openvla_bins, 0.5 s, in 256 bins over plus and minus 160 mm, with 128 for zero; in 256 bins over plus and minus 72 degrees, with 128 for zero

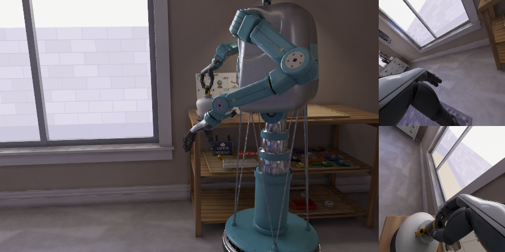R 105 -233 1729, 2 98 22, -79 -11 60, 21, tips 16 26 124, 24 62 125, 6 62 125. L 45 97 1159, 2 98 22, 84 10 -53, 96, tips 15 12 123, 21 -106 124, 4 -106 125. Base. Camera 1097, -2 -98 -22

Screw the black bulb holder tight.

130 128 129 130 219 148 17 127 128 128 128 128 128 128 129 129 128 128 128 128 128 128 255 128 128 128 128 128 128 128 128 128 128 128 128
